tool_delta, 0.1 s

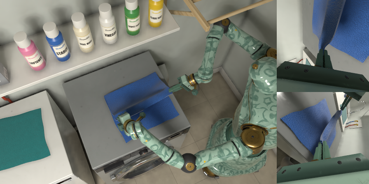R 156 1342 675, -81 55 -17, -55 -83 -7, 3. L -129 1339 505, -46 71 54, 29 69 -66, 3. Camera 2305, -2 90 45, 100 2 0

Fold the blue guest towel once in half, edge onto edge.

R516486503504501495497 L497523497494505502497
